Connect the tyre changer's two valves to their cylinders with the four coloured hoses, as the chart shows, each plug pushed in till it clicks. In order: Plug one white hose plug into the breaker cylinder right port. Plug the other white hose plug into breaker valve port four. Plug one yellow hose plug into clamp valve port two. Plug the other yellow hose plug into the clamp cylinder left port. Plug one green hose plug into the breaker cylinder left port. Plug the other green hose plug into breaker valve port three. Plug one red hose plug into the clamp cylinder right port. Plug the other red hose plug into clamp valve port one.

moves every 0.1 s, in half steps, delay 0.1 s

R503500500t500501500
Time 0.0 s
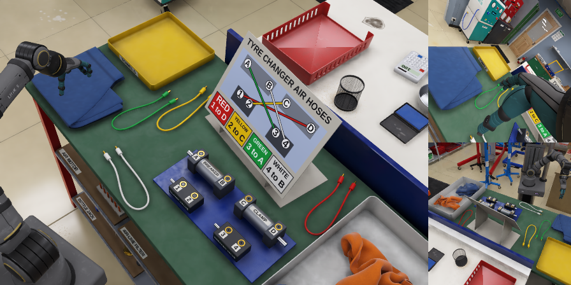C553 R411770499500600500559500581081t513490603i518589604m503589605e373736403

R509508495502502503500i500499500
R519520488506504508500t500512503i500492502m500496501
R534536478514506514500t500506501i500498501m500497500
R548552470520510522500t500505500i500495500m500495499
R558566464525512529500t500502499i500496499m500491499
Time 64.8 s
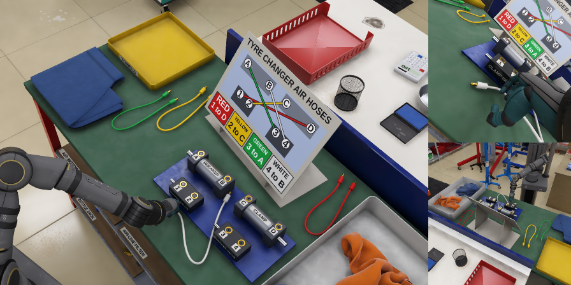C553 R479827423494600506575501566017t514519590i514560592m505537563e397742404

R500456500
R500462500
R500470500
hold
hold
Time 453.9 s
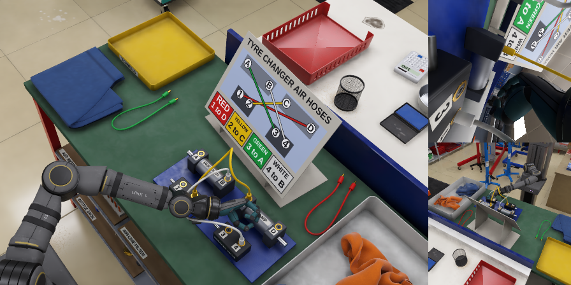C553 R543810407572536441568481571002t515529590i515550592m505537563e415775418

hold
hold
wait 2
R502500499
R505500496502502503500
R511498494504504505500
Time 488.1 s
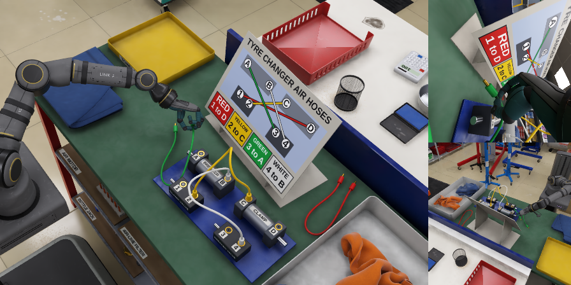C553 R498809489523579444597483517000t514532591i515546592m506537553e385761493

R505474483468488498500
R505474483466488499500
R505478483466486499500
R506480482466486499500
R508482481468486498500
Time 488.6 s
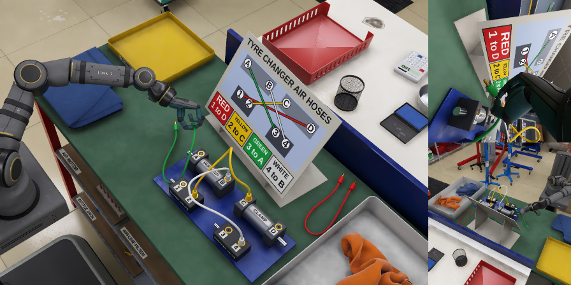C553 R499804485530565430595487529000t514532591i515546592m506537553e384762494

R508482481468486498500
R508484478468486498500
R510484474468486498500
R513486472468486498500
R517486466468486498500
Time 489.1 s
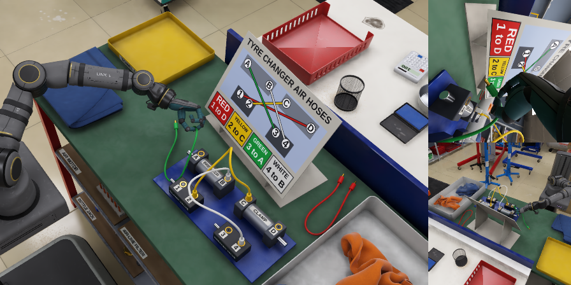C553 R501801481537550422592493539000t514531591i515546592m506537553e383764495

R517488464466486499500
R519490460468488498500
R517492461469488496500
R517494466475490497500
R511496476482492499500
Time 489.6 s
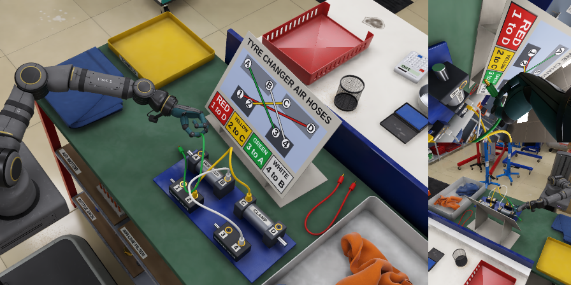C553 R504798474545532416588501547000t514532591i515546592m506537553e383768496

hold
R504498492
hold
hold
hold
R500500497496496498500
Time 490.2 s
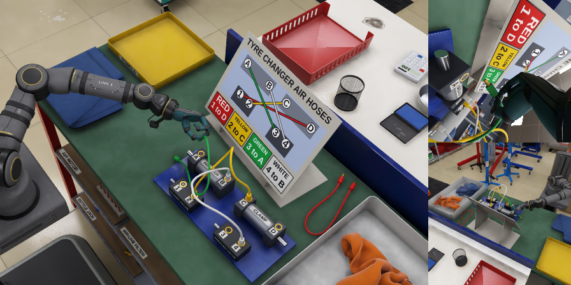C553 R505798472547526416587503549000t514532591i515546592m506537553e383769497

R502502496493492498500
R502504493489488496500
R505506491486484496500
R507508489483480495500
R507510492482480494500
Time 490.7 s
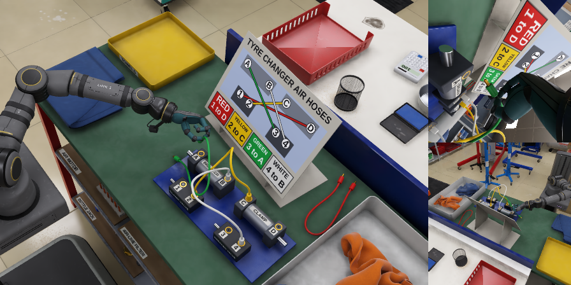C553 R506798471553521418584505555000t514532591i515546592m506537553e382772498

R505510493483480495500
R503512495485482497500
R503512495488484497500
R503514495486484496500e497516502
R503516495485482494500
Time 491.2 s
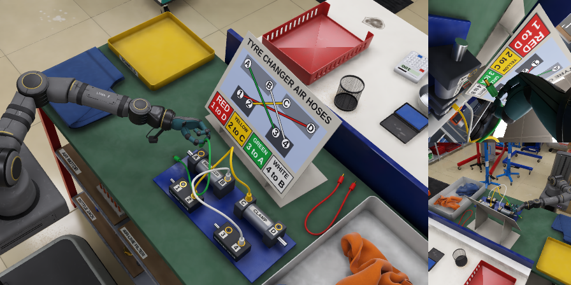C553 R507800470564510424576509565000t514532591i515546592m506537553e381780499

R503516495485484494500
R504514492484486492500e504502499
R502510493
R502508496495494497500
hold
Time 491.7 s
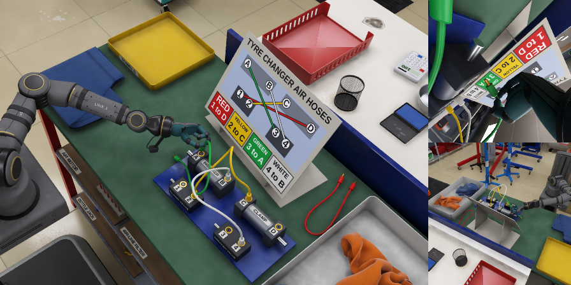C553 R508803470570502429570512570000t514532591i515546592m506537553e381780499

hold
hold
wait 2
R500500500498500497500e500496500
R497500500497500492500e500496500
R496502501494498487500e500496500
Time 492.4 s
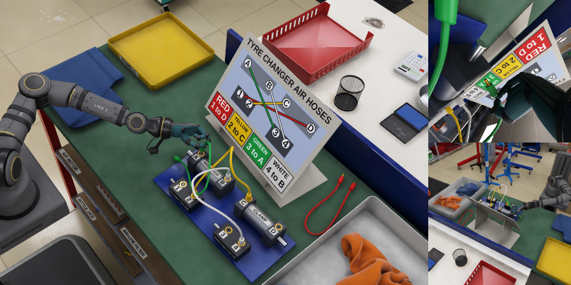C553 R508803470571501430570512571000t514532591i515546592m506537553e381780499

R494502499495500484500e500500500
R493502501494500482500e500504500
R493504501495500484500e500508500
R496504501496500488500
R496504501497500492500e498508501
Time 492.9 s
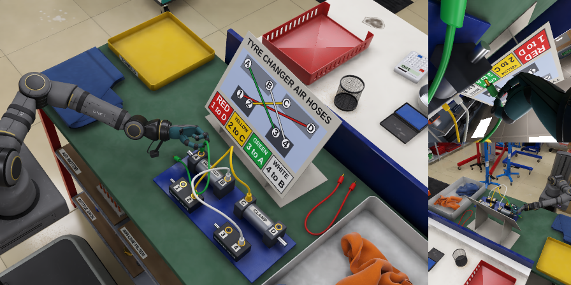C553 R506803470571491430570507571000t514532591i515546592m506537553e381781499

hold
R500502500
hold
hold
hold
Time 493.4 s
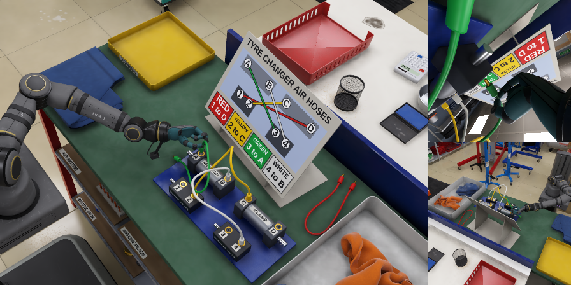C553 R506804470571488430571506571000t514532591i515546592m506537553e381781499

hold
R502500499e506494498
R504500499e506490498
Re512484496
R506500501e512482496
R504502499e512482496
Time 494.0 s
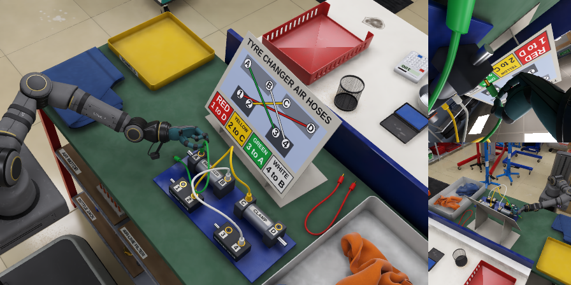C553 R507804470571488430571506571000t514532591i515546592m506537553e382779499

Re509482495
R502504499e509482495
R502504499e509482495
R500504500e509482495
R502506499e511482494
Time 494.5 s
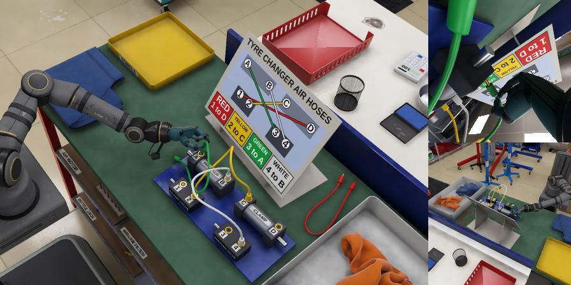C553 R507804470571488430571506571000t514532591i515546592m506537553e383777498

R500506500e511484494
R500506500e511484494
R500504500
hold
hold
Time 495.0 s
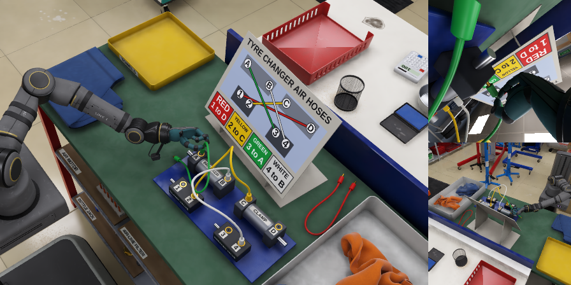C553 R507805470571488430571506571000t514532591i515546592m506537553e385773497

hold
hold
R499502498504500502500e503484495
R497502500507500502500e507474492
R496502501511500504500
R496502501512500506500e506462488
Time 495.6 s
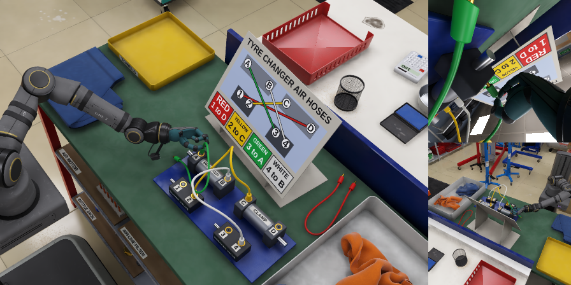C553 R506806470571491430571505571000t514532591i515546592m506537553e386770496

R496502501512500509500
R496502501512500509500
R496502501512500509500
R494502502511500507500
R497502502509500505500
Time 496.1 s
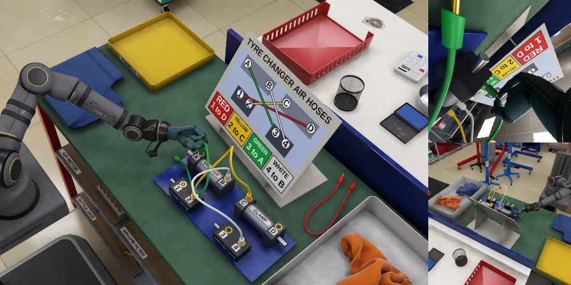C553 R505806471571500430570502571000t514532591i515546592m506537553e386764495

R498504501
hold
hold
R500502500501500502500
hold
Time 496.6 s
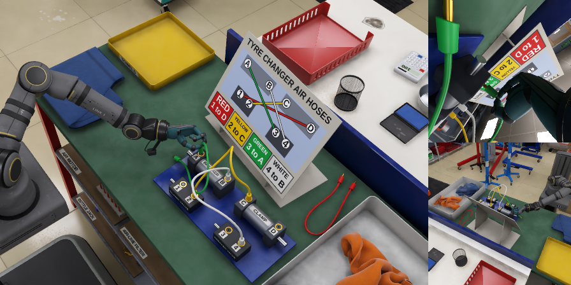C553 R505806471571503430570501571000t514532591i515546592m506537553e385763494

hold
hold
hold
R500504497504500505500i502492496
R502506496506500508500
R502508496510500510500
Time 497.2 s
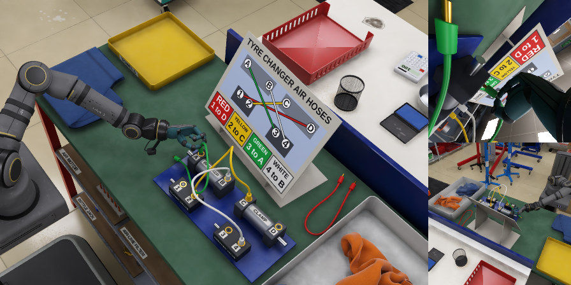C553 R505806471571504430570501571000t514532591i516546592m506537553e385763494

R502510496510500510500
R500512497511500511500
R502512499509500511500
R502514499507500509500
R502516499505500509500
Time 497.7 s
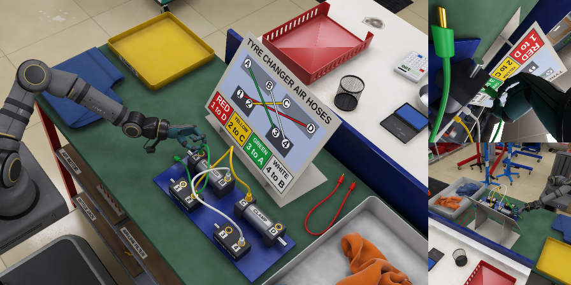C553 R505807471571513430570501571000t515531591i518546592m506537553e386759492

R500518497
R500518497
R502500499500500500500
R500498500500500500500
R500498500
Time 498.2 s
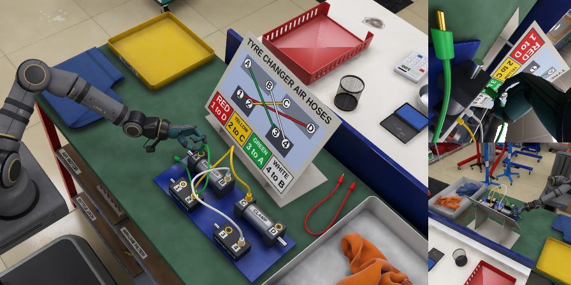C553 R505808470570517431570501571000t514532591i518546593m506537553e387757491

hold
hold
hold
R502502499500500503500
hold
hold
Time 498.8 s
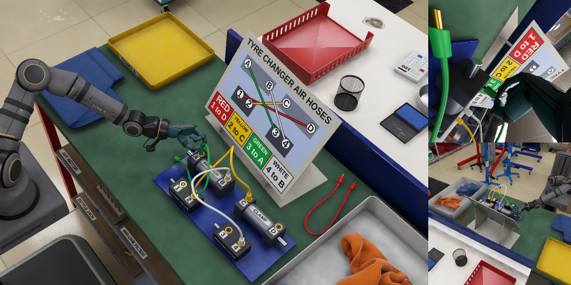C553 R505807471570517431570501571000t514532591i518546593m506537553e387757491

R503504498
R502506499
hold
R502508499
R502510499
R502512499
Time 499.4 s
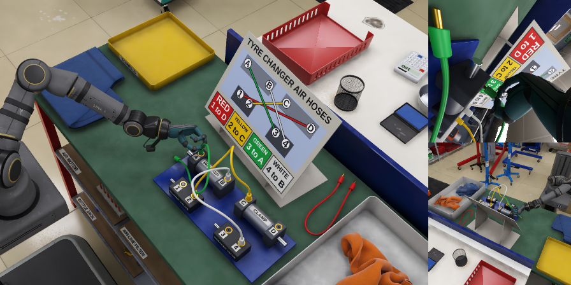C553 R505808471570517431570501571000t514532591i518546592m506537553e387757491

R500512497
R499514498
R499516498
hold
hold
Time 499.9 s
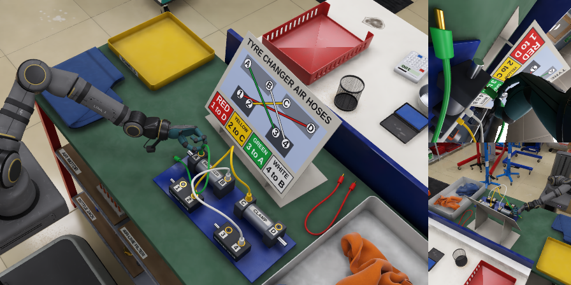C553 R505808470570517431570501571000t514532591i518546592m506537553e387757491

R500514500
hold
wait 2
R502512499
R503512500
hold
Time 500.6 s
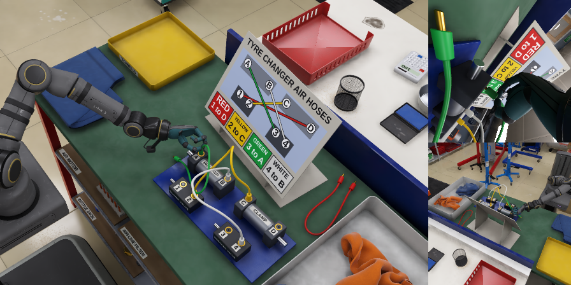C553 R505808470570517431570501571000t514532591i518546592m506537553e387758491

R504510499
R504510499
hold
hold
R502510499
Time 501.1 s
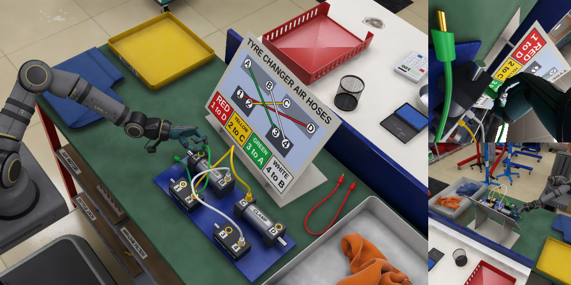C553 R506809470570517431570501571000t514532591i518546592m506537553e388758491

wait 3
R502506499
R502502499
R502498499
R502496499
R502494499
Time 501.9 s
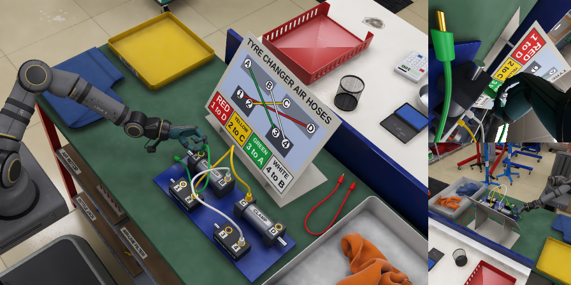C553 R506809471570517431570501571000t514532591i518546593m506537553e387758491

R502492499
hold
Rt501506497i499495497
hold
hold
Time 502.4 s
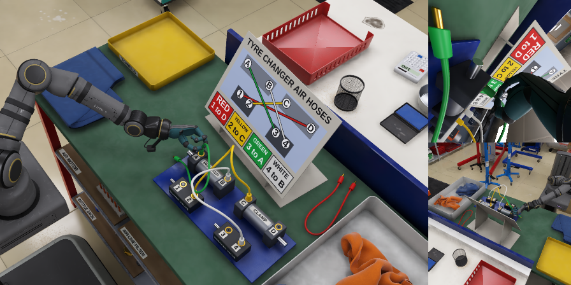C553 R506808471570517431570502571000t514532591i517546593m506537553e387758491

Rt502507497i500494496
Ri501493496
Rt502508496
hold
hold
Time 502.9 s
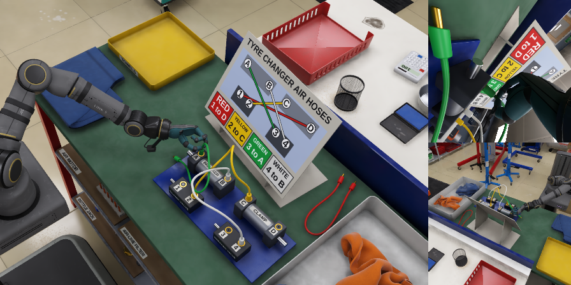C553 R506808471570517431570502571000t513532591i516546593m506537553e387758491

hold
R500500497
Rt502506497i500494496
R500502497t501500499i499500498m500500504
Rt501494500i498507499m500498506
R502500499t501491500i499509499m500499507
Rt500491501i499509500m499500505
Rt500495500i499504500m499501504
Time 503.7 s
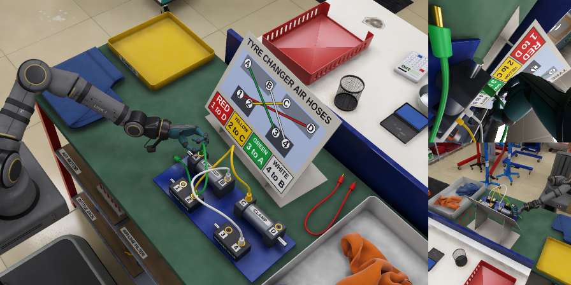C553 R506808470570517431570501571009t515524591i515555591m506536560e387758491

Rt500499500
Rm500500501
R498500501
R495500504
R493500508501500502500
R492498509
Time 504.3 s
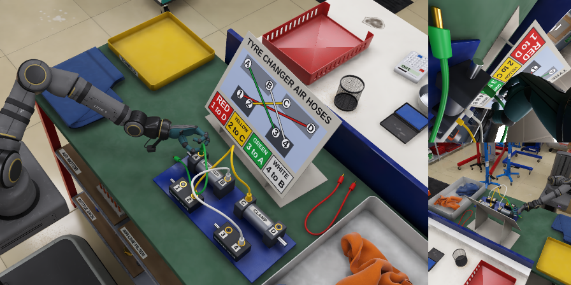C553 R506808471570517431570501571011t514523591i514556591m505536562e387758491

R490498510504500502500e492492499
R490498510
R489498511504500502500
R489498511504500502500
R489498511
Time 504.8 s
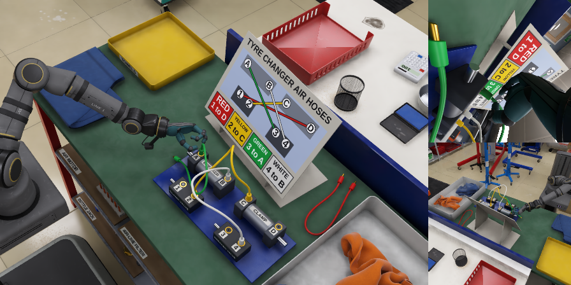C553 R504808473570519431570501571011t514523591i514556591m505536562e385757492

R489498509504500502500
R490498510502500503500
R490498510505500503500
R489498509507500505500
R488498507511498507500
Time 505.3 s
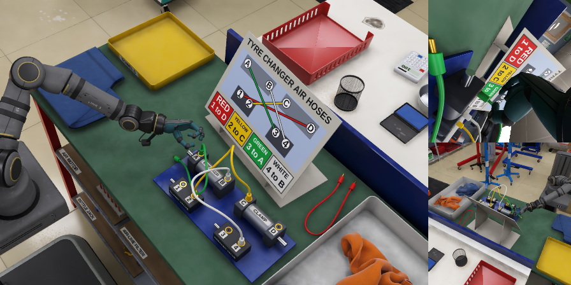C553 R501808475570522432570500571011t514523591i514556591m505536562e383756492

R486498508515498509500
R486498508516498510500
R491498507515498509500
R494498505
hold
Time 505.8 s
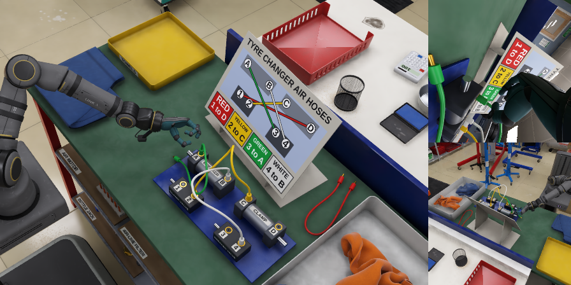C553 R499808477569531435569498572011t514523591i514556591m505536562e381751489

R500498500501500502500
hold
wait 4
R502500499
R503500498
hold
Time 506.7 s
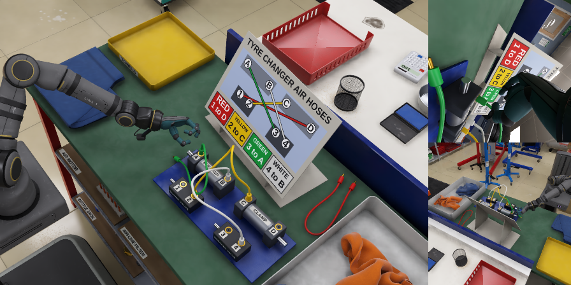C553 R499807477569533435569497572011t514523591i514556591m505536562e381749488

hold
hold
hold
Re488520514
Re478542530
R500500500e471560541
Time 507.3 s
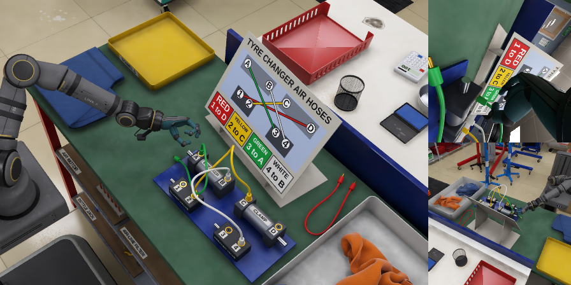C553 R499808477569533436569498572011t514523591i514556591m505536562e381752490

Re471566541
Re474562535
Re478558527
Re482552522
Re485548520
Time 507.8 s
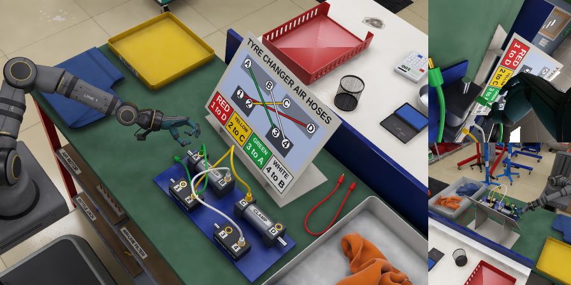C553 R499808477569533436569498572011t514523591i514556591m505536562e376761495

Re487546516
Re488544514
Re490546513
Re491546512
Re490550510
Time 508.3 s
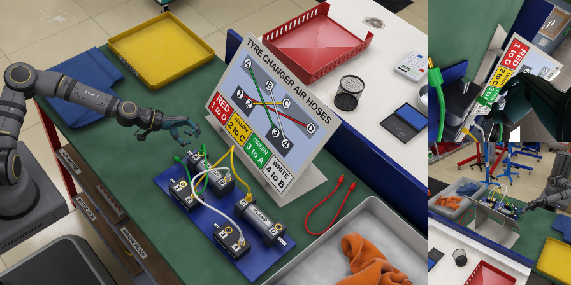C553 R499807477569533435569498572011t514523591i514556591m505536562e374772499

R496500501507500505500t500501500i500499500e491524505
R485500504517500512500t500503499i500497499m500500499
R477500506528498519500t500501500i500499500m500501500
R475502507536496523500t500502499i500498499m500500499
R477504503537496524500t500501500i500499500m500500501
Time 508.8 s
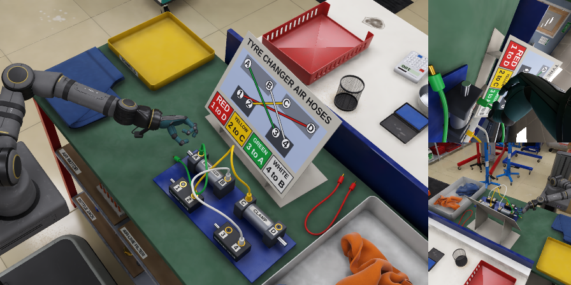C553 R496808478567543439569495572009t514525590i515555591m505537562e372771499

R480504501540496525500
R483506495538496526500t500502499i500497499m500500499
R487506493538496526500t500500501i500499500m500500501e529408446
R489508489538496526500t500501500i500499500m500501500
R489510486538496526500t500499501i500501501m500500501
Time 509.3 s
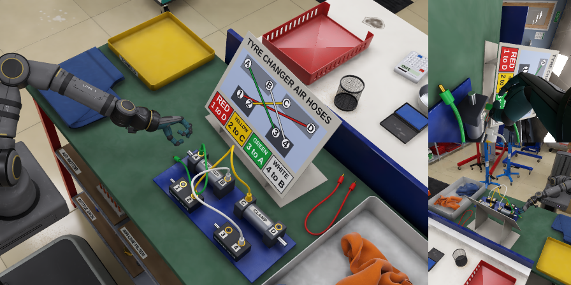C553 R492810478559567455568488572006t515526590i515553591m505536562e375752491

R490516485540496525500e541438442
R491518482540496525500
R493522478540496525500
R490526475538496526500
R489530473538496526500
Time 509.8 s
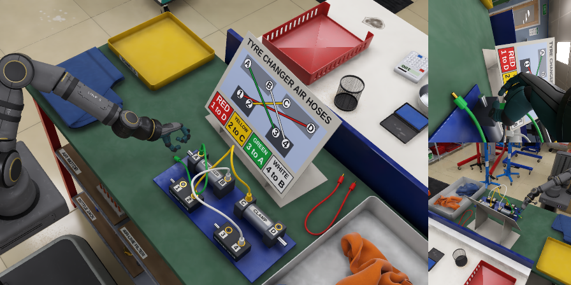C553 R490814476548585476569481570007t515526591i515554592m505536562e383740480

R486532473538496526500e550492466
R487532474537496524500e546506481
R488530479532496521500
R492522483522498515500e530514499
hold
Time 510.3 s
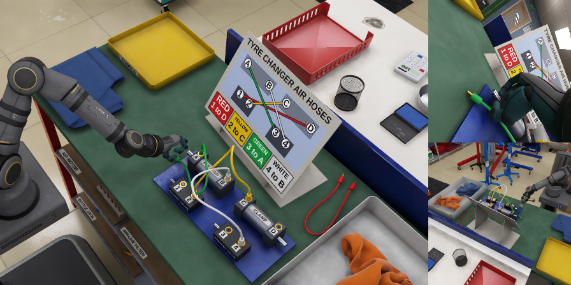C553 R487821472533594500571475566007t515526591i515554592m505536562e393739474

R498506494
hold
hold
R500500500
hold
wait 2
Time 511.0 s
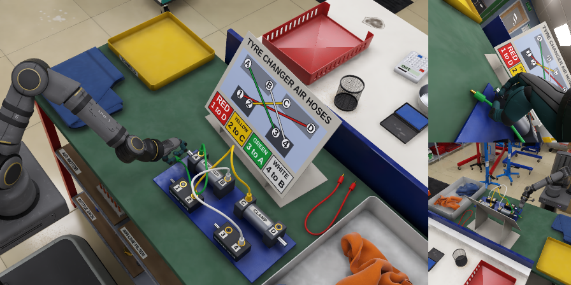C553 R486822471531595502571475565007t515526591i515554592m505536562e394740474

hold
R501498502
hold
hold
R500500500
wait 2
R500500500
R500500503 B500499500
R498500504 B499498500
R499500506 B498497500
R499500508 B498496500
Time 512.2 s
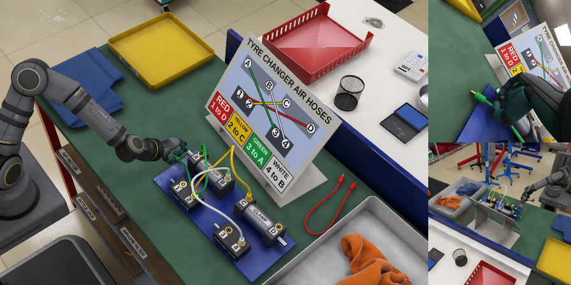C553 R486822471531595502571475565007t515526591i515554592m505536562e394740473

R499500511 B498495500
R497500515 B497494500
R496498518 B497494500
R495498519 B497493501
R496500524 B496491501
